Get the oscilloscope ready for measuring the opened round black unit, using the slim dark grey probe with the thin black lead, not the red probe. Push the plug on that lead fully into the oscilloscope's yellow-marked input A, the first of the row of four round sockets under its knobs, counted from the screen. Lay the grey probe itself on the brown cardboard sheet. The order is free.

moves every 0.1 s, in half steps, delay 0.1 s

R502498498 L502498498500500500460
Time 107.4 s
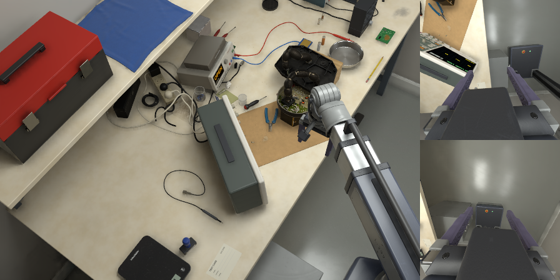C558 R699797405500600500581500442080e692735381 L553798423500600500581500442080e560735399

L490498502500494500460
L470498505498482498460
L441498509496466499500
L417498511491452497463
R500498500 L400498509490444498500
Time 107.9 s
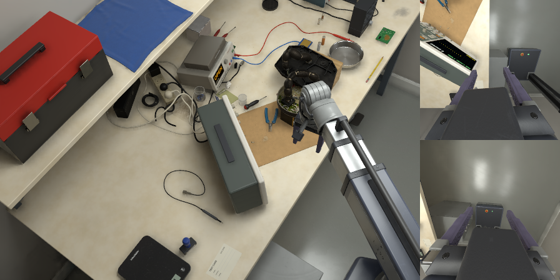C558 R699797405500600500581500442080e692735381 L546798424501600498589498454058e555735401

L392496507490440498500
L391496501490442498500
L390496497491442497500
L387496491490442500500
L387494487490440500500
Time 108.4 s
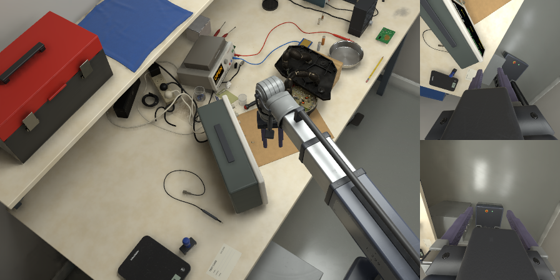C558 R699797405500600500581500442080e692735381 L520797426507599492600493501034e531735408

L384494482488440500500
L385494477490442498500
L384494471488442498500
L386494467488442498500
L385492461488442500500
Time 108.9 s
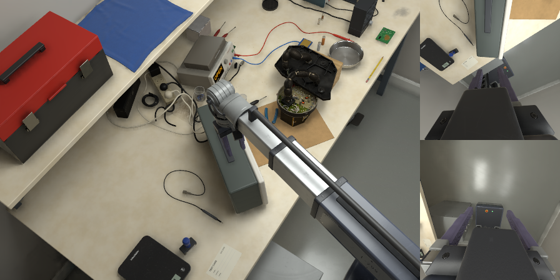C558 R699797405500600500581500442080e692735381 L492796421514598487587494549034e502735410

L384492455488442500500
L398492455488448500500
L419494462490460500500
L452494475494476499500
L478496489498488500500
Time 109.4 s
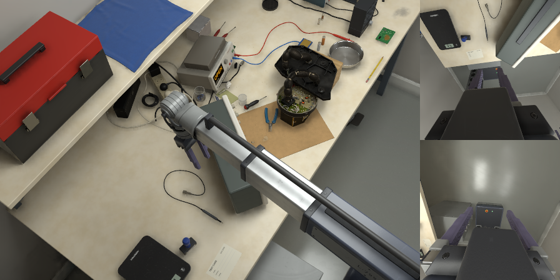C558 R699797405500600500581500442080e692735381 L468796412521597485560500580034e475735405

hold
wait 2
L502496498
hold
R502502498 L502500498
R502510498e500512500 L502508500e500512502
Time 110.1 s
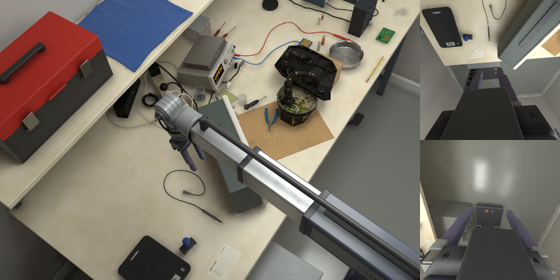C558 R699797405500600500581500442080e692735381 L466796412521597485558500582034e472735404

R502518500e500520500 L502516500e500520502
R502528500e500528500 L502526500e498528502
R502534500e500536500 L502532500e500536500
R502542498e500542500 L502540500e500542500
R504550499e500546500 L502546498e502546500
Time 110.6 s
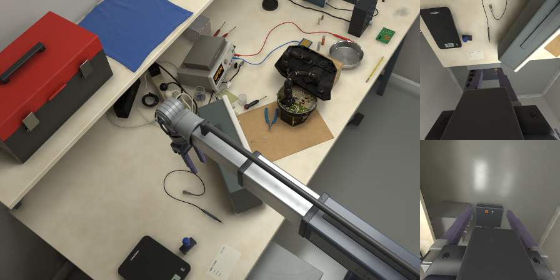C558 R699803405500600500581500442080e692740381 L466802412521597485558500582034e472740404

R504556499e500550500 L502554498e504550497
R502564500e500550500 L502562498e506550497
R502564498e500550500 L502560500e504550497
R502564498e500550500 L504560499e502550500
R502562498e500550500 L502558500e500550502
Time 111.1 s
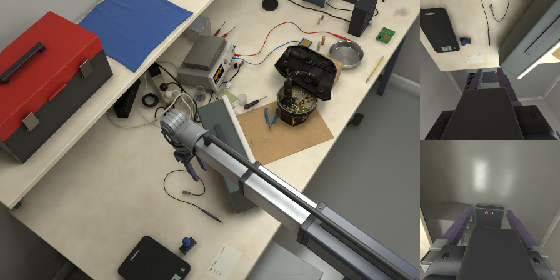C558 R699816405500600500581500442080e692752381 L466814412520597486558500582034e473752403

R502562500e500550500 L502558500e500550500
R502562500e500550500 L502558500e500550500
R502562500e500550500 L502558498e500550500
R502562500e500550500 L502558498e500550500
R502562500e500550500 L502558498e500550500
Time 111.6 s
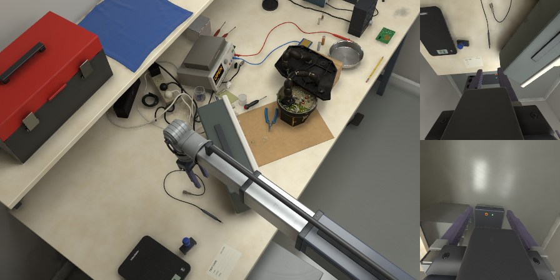C558 R699828405500600500581500442080e692764381 L466827412520597486558500582034e473764404

R502562498e500550500 L502558500e500550500
R502562498e500550500 L502560500e500550500
R502564498e500550500 L502560500e500550500
R502564500e500550500 L502560498e502550500
R502560500e500550500 L502556500e500550500
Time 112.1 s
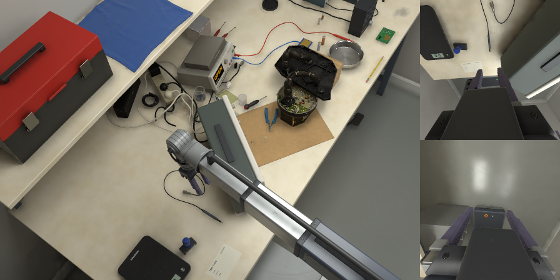C558 R699841405500600500581500442080e692777381 L466839412520597486558500582034e473777404

R502562500e500550500 L502558500e498550502
R502562500e500550500 L502558500e500550500
R502562500e500550500 L502558498e500550500
R502564500e500550500 L502560498e502550500
R502564498e500550500 L502560498e500550500
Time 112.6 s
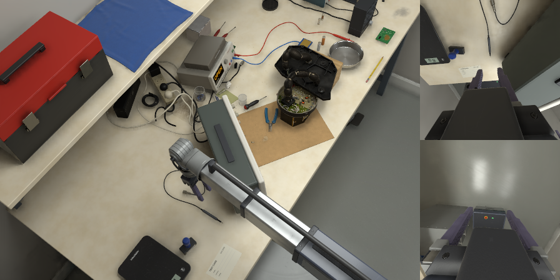C558 R699853405500600500581500442080e692789381 L466852412520597486558500582034e473789404

R502562498e500550500 L502558500e500550500
R502562498e500550500 L502558500e500550502
R502562500e500550500 L502558500e500550502
R502562500e500550500 L502558500e500550500
R502562500e500550500 L502558500e500550500
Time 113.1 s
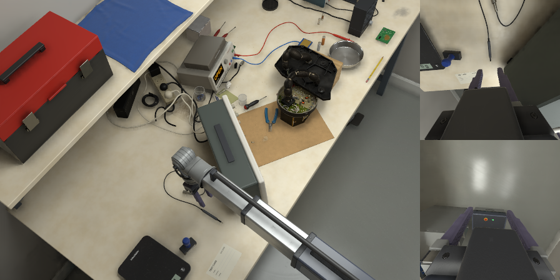C558 R699866405500600500581500442080e692802381 L466864412520597486558500582034e473802404

R502562500e500550500 L502558500e500550500
R500562500e500550500 L502558498e500550500
R500562500e500550500 L502558498e500550500
R502558498e500550500 L500554498e498550500
R502552498e500550500 L500548500e495550505
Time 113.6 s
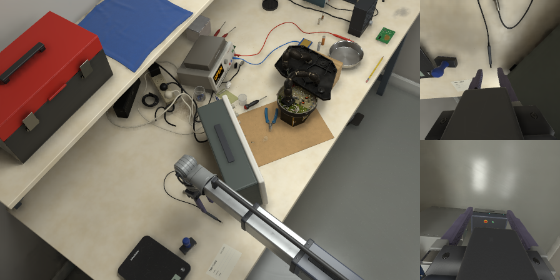C558 R699877405500600500581500442080e692814381 L466875412520597486558500582034e473814404

R502544498e500546500 L502540500e495546505
R502532500e500532500 L502528500e496532503
R502518500e500518500 L502514500e498518502
R502508500e500510500 L502506500e498510500
hold
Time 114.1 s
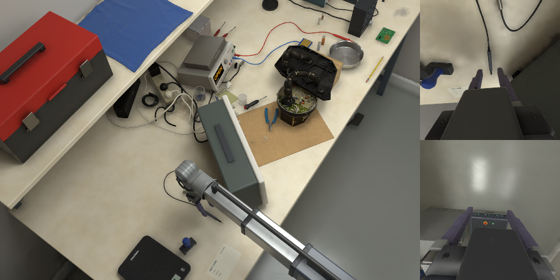C558 R699887405500600500581500442080e692824381 L466885412521597485558500582034e472824404

hold
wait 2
R502510500e500512500 L500508498e498512500
R502528500e500528500 L500524498e498528500
R502546500e500544500 L502542500e500544500
R500552498e500550500 L502550500e500550500
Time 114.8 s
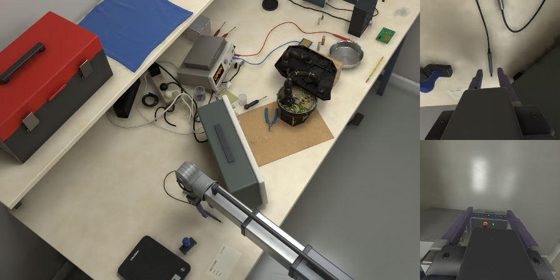C558 R699890405500600500581500442080e692826381 L466888412521597485558500582034e472826404

R502546498e500548500 L502544500e500548502
R502532498e500534500 L502530498e498534500
R502514500
hold
L500496500
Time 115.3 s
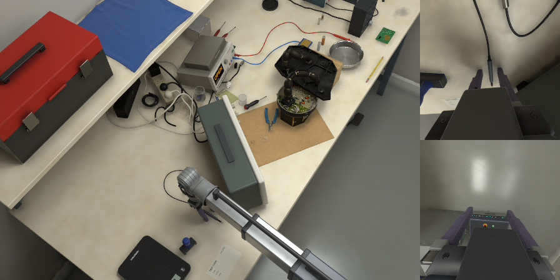C558 R699898405500600500581500442080e692835381 L466896412521597485558500582034e472835404

hold
hold
L502496500500500500466
hold
hold
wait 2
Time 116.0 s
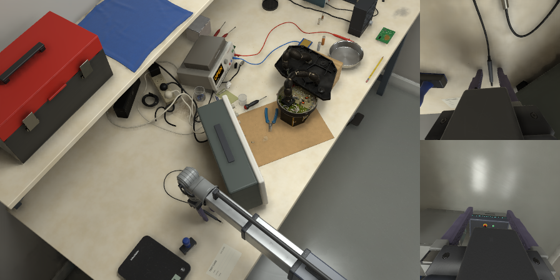C558 R699898405500600500581500442080e692835381 L466896412521597485558500582031e472835404

hold
hold
hold
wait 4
R502490500e500492500 L502488498e500492500
R502476500e500476500 L502474498e500476500
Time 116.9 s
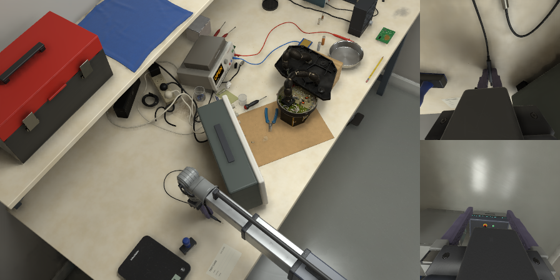C558 R699898405500600500581500442080e692835381 L466896412521597485558500582009e472835404

R502458500e500462500 L502456500e498462502
R502448498e500452500 L502446500e496452503
R502448498e500448500 L502446500e498448502
R500460500e500460500 L500456498e498460500
R500478500 L500476500e498480500
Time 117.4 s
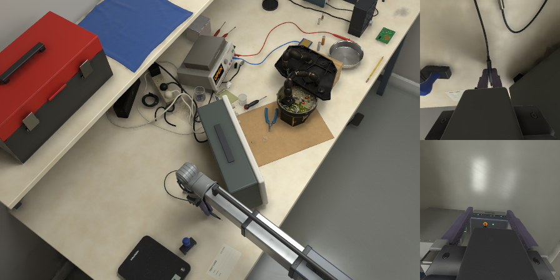C558 R699889405500600500581500442080e692827381 L466888412521597485558500582009e472827404

hold
L502498500
hold
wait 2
R502496500 L502492500
R502488500e500490500 L502486500e500490500
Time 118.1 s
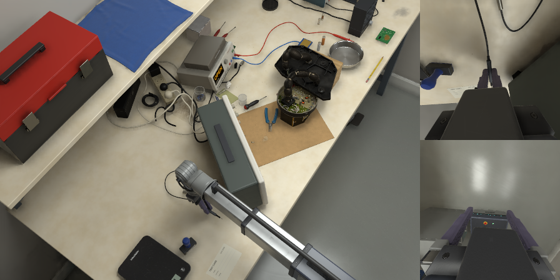C558 R699887405500600500581500442080e692824381 L466885412521597485558500582009e472824404

R502480500e500482500 L502478500e500482500
R502472498e500474500 L502470498e500474500
R502464498e500466500 L502462498e500466500
R502456500e500458500 L502454500e498458500
R502450500e500454500 L500446500e498454502
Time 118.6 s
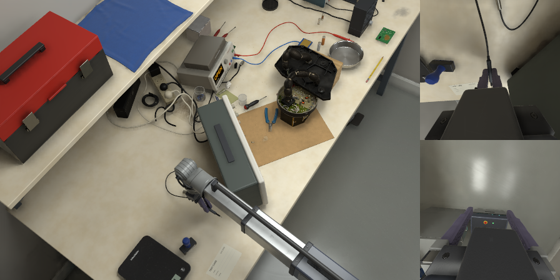C558 R699882405500600500581500442080e692820381 L466880412521597485558500582009e472820404

R502444500e500450500 L502440500e496450503
R502436498e500450500 L502434498e495450505
R502436500e500450500 L502434498e495450505
R502436500e500450500 L500434500e494450503
R502434500e500450500 L502434500e496450503
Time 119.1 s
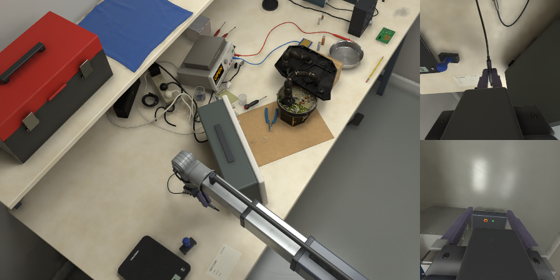C558 R699871405500600500581500442080e692807381 L466869412522596485558500582009e471807404

R502436498e500450500 L502434500e498450502
R502434498e500450500 L502434498e498450502
R502434500e500450500 L502434500e498450502
R500434500e500450500 L502434500e498450502
R500434500e500450500 L502434500e498450502
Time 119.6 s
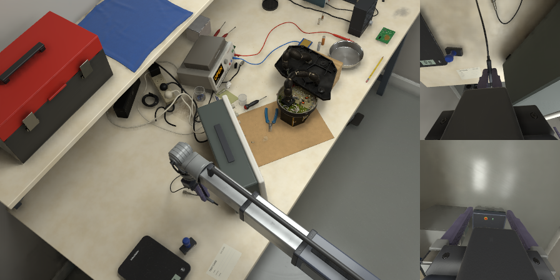C558 R699858405500600500581500442080e692795381 L466855412522596484558500582009e471795405

R502434498e500450500 L502434498e498450502
R502434500e500450500 L502432498e498450502
R502436500e500450500 L502436498e498450500
R502436500e500450500 L502436500e498450502
R502434498e500450500 L502434500e498450502
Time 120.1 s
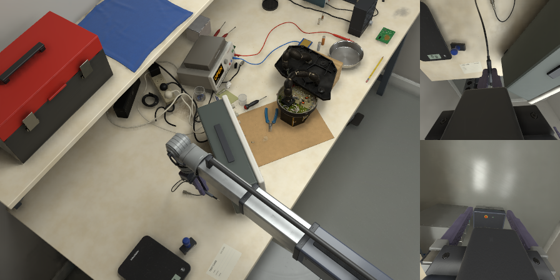C558 R699845405500600500581500442080e692782381 L466843412522596484558500582009e471782405

R502434498e500450500 L502434500e496450503
R502434500e500450500 L502434500e496450503
R502434500e500450500 L502434500e498450502
R502434500e500450500 L502434500e498450502
R502434498e500450500 L502434498e498450502
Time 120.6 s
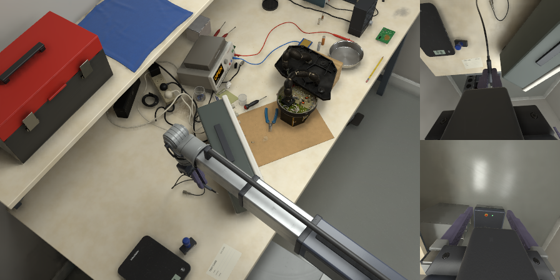C558 R699833405500600500581500442080e692770381 L466830412522596484558500582009e471770405

R502434500e500450500 L502434498e498450500
R502434500e500450500 L502434498e496450503
R502436500e500450500 L502434500e498450502
R502436498e500450500 L502434500e498450502
R502436498e500450500 L502436500e498450502
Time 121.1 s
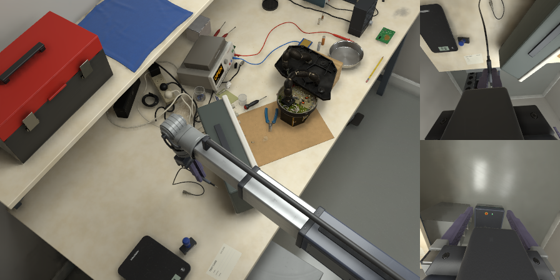C558 R699820405500600500581500442080e692757381 L466818412522596484558500582009e471757405

R502434498e500450500 L502434498e498450502
R502434500e500450500 L502434498e498450502
R502436500e500450500 L502436498e498450502
R502436500e500450500 L502436500e498450502
R502438498e500450500 L502438500e500450502
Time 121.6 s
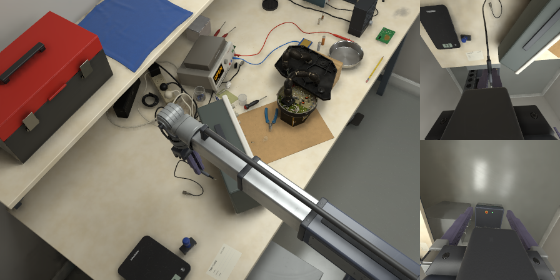C558 R699808405500600500581500442080e692745381 L466805412522596484558500582009e471745405

R502444498e500450500 L502442500e502450500
R502450500e500452500 L502450500e504452497
R502462500e500462500 L502460498e502462498
R502474500e500476500 L502472498e500476500
R502486498e500488500 L502484500e500488500
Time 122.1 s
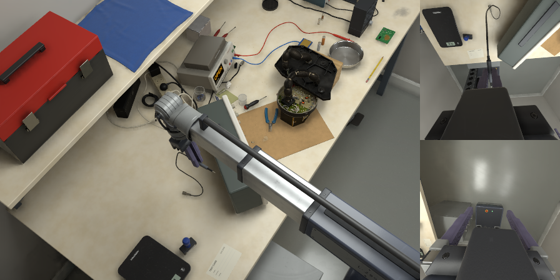C558 R699796405500600500581500442080e692733381 L466794412521597485558500582009e472733404

hold
L502496500
hold
hold
L496496501493506507500
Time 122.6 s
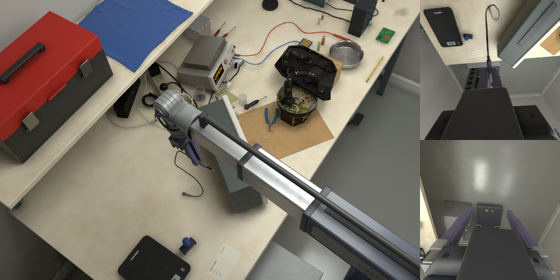C558 R699794405500600500581500442080e692732381 L466792412521597485558500582009e472732404

L490496502484512515500
L483492507474522526500
L475482510467528534500
L472470513461532538500
L470458513462530540500
